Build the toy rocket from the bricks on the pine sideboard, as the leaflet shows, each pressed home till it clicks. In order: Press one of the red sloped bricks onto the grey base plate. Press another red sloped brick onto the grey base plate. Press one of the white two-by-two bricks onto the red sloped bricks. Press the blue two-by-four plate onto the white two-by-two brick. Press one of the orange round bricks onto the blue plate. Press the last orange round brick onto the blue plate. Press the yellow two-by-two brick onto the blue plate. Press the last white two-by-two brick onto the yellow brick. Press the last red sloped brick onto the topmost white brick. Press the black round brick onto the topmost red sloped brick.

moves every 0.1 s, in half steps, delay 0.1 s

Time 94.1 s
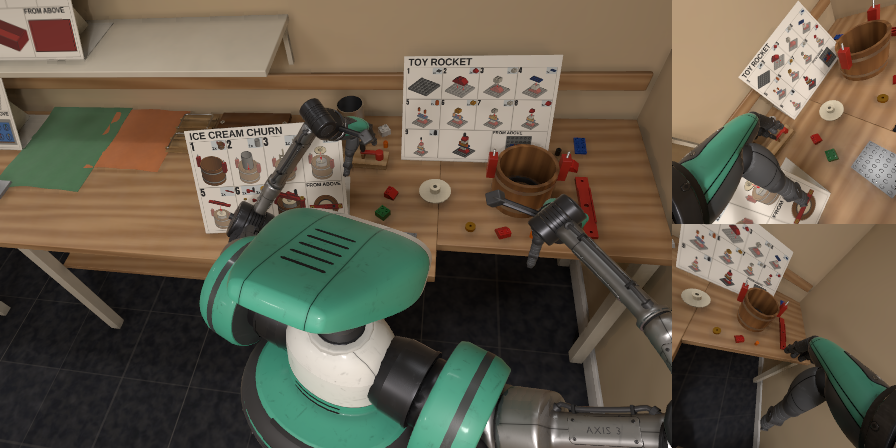C553 R579700384500600500554500584096t515488623i521606624m504606625r487607622l472604602e587641281 L490705456500600500446500416096t515512623i521394624m504394625r487393622l472396602e422720420

hold
L506492485500504500500e494490504
L513482460500510500500e485474511
L520466431500520500500e478458517
L525456409500530500500e481446521
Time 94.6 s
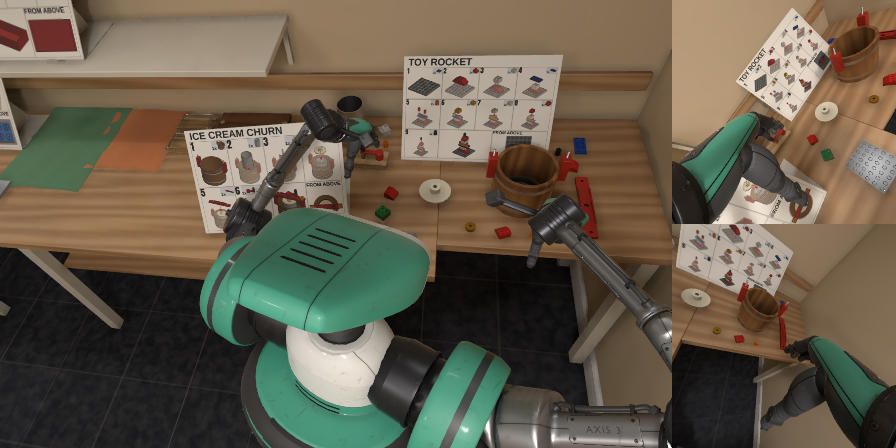C553 R579700385500600500554500584096t515488623i521606624m504606625r487607622l472604602e587641281 L492703451500600500442500419096t515512623i521394624m504394625r487393622l472396602e421717421

L526450399500538500500e485438522
L527450397498540499500e489434522
L524454404498534499500e495436519
L522460416498528499500e500440517
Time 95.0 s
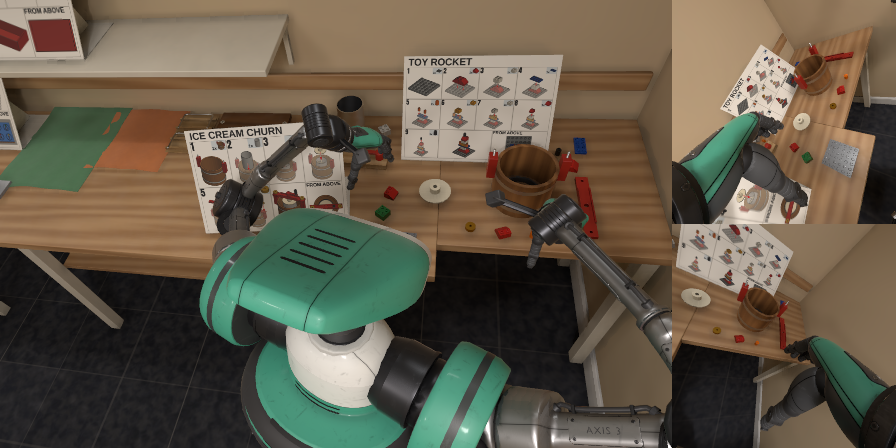C553 R579700384500600500554500584096t515488623i521606624m504606625r487607622l472604602e587641281 L497693431499600501423500436096t515512623i521394624m504394625r487393622l472396602e418705425

L515470433498522499500e502450511
L512476453498514499500e499458508
L506484472498508499500e497472503
Le496488500
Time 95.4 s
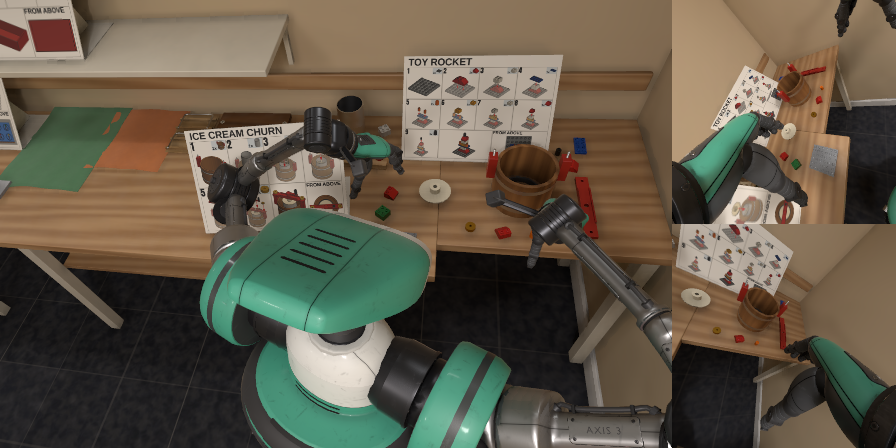C553 R579700384500600500554500584096t515488623i521606624m504606625r487607622l472604602e587641281 L500688419499600501416500446096t515512623i521394624m504394625r487393622l472396602e418695428

hold
hold
hold
B502501500
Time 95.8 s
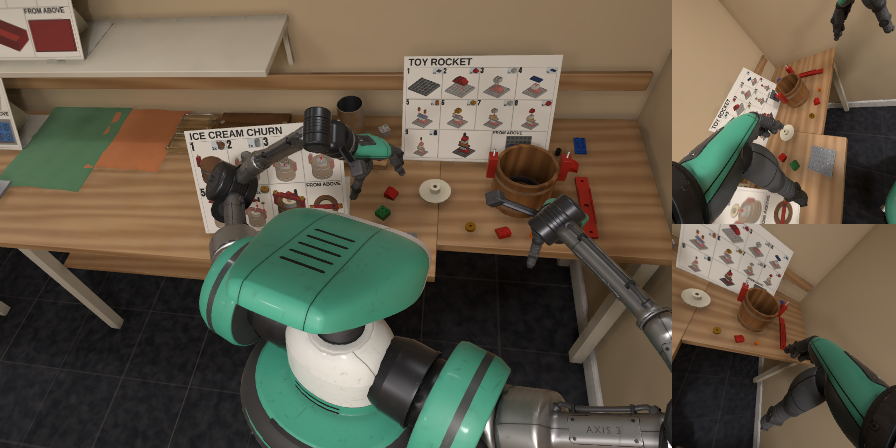C553 R579700385500600500554500584096t515488623i521606624m504606625r487607622l472604602e587640281 L500687418500600500415500447096t515512623i521394624m504394625r487393622l472396602e418693428

B509502500
B517504500
B525506500
B532508500
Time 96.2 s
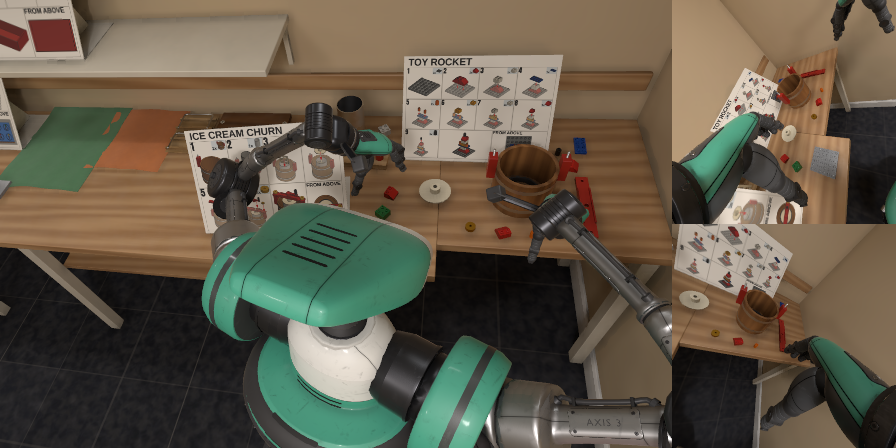C553 R580699388500600500554499584096t515488623i521606624m504606625r487607622l472604602e588640284 L502687422500600500415500447096t515512623i521394624m504394625r487393622l472396602e419693431

B537509500
B538510499
B537509499
B534508500
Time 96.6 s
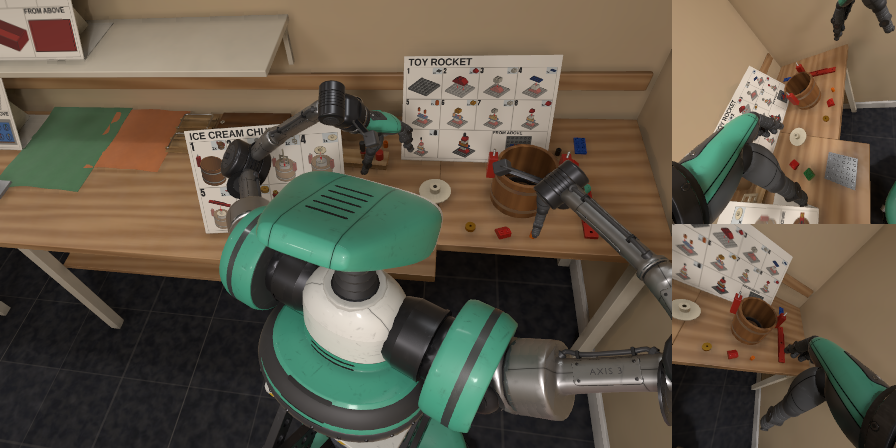C553 R585700403500600500554500584096t515488623i521606624m504606625r487607622l472604602e593640298 L507687437500600500415500447096t515512623i521394624m504394625r487393622l472396602e424693445

B529507500
B523506500
B515504500
B506501501
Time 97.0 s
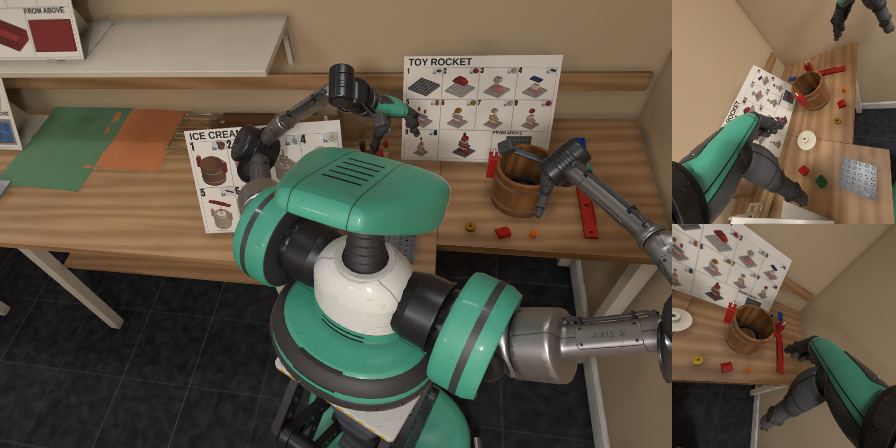C553 R589700414500600500554500584096t515488623i521606624m504606625r487607622l472604602e597640310 L511687448500600500415499447096t515512623i521394624m504394625r487393622l472396602e428693457

B501498506
B500493514
B500489524
B500484533
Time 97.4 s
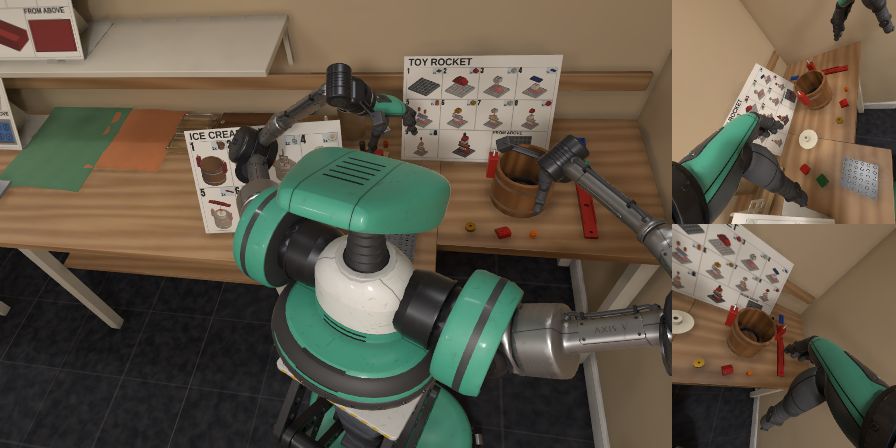C553 R588699416500600500552500585096t515488623i521606624m504606625r487607622l472604602e599640313 L509687448500600500416500445096t515512623i521394624m504394625r487393622l472396602e427693456

B501480542
B502476551
B502473559
B502470566
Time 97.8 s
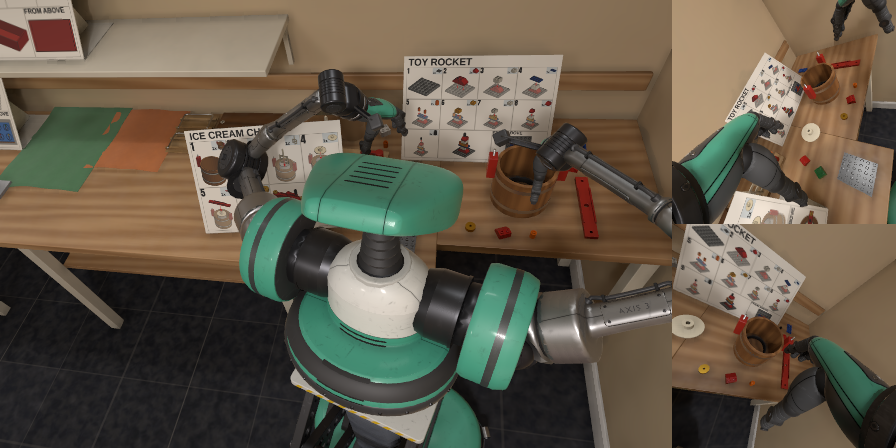C553 R586700425500600500541500591096t515488623i521606624m504606625r487607622l472604602e609640322 L504687446500600500424500435096t515512623i521394624m504394625r487393622l472396602e422693445

B503467571
B503465577
B503463581
B504461584
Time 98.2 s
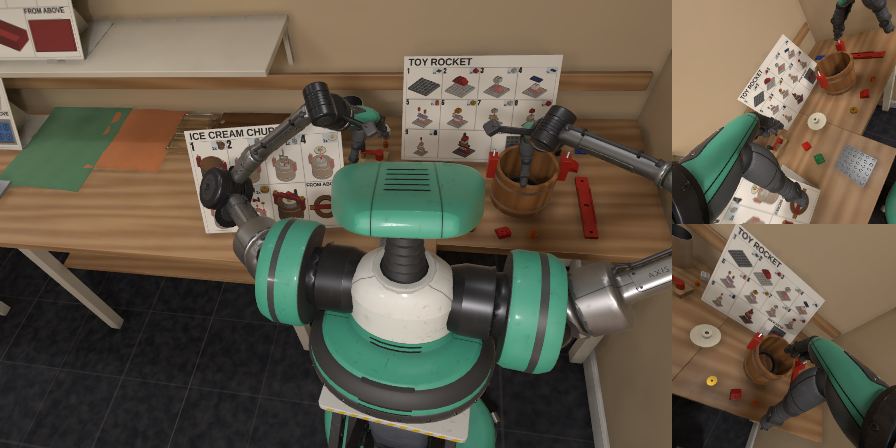C553 R580700438500600500521500598096t515488623i521606624m504606625r487607622l472604602e623640341 L495687442500600500439500421096t515512623i521394624m504394625r487393622l472396602e415693425

B504459586
B504459588
B504460588
B504460586
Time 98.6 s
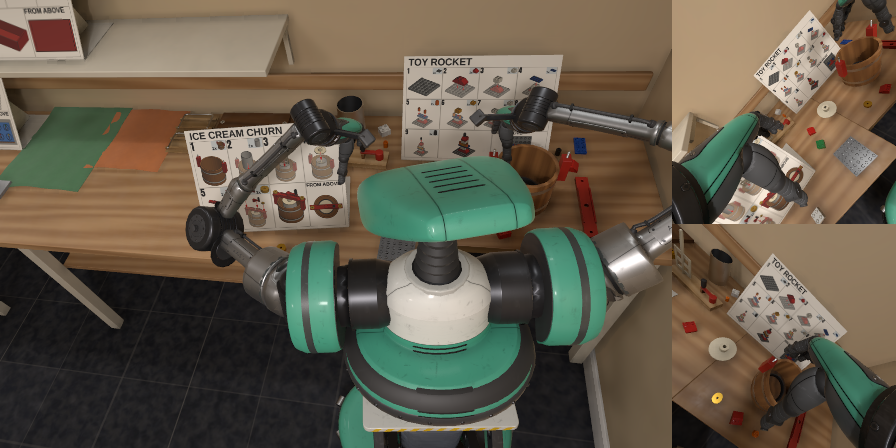C553 R570700451500600500497500600096t515488623i521606624m504606625r487607622l472604602e635640367 L486687434500600500460500408096t515512623i521394624m504394625r487393622l472396602e413693399

B504461584
B504463581
B503465577
B502467571
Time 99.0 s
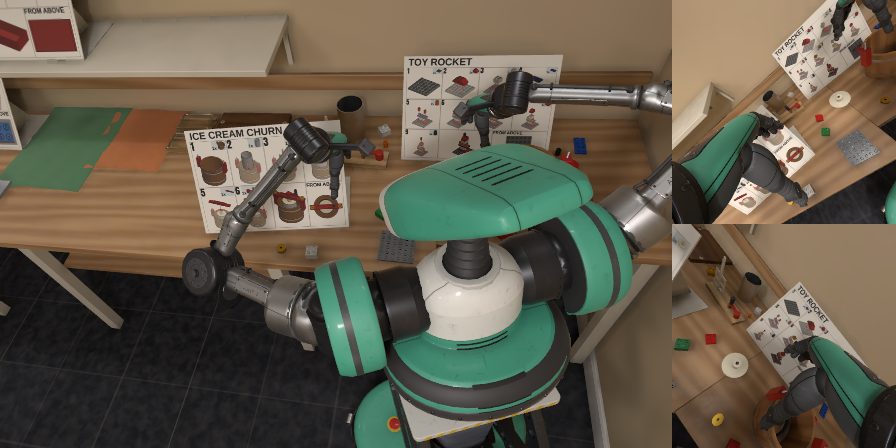C553 R557700461500600500474500596096t515488623i521606624m504606625r487607622l472604602e639640396 L480687425500600500483500402096t515512623i521394624m504394625r487393622l472396602e417693373

B502470565
B502473557
B502477550
B501481542
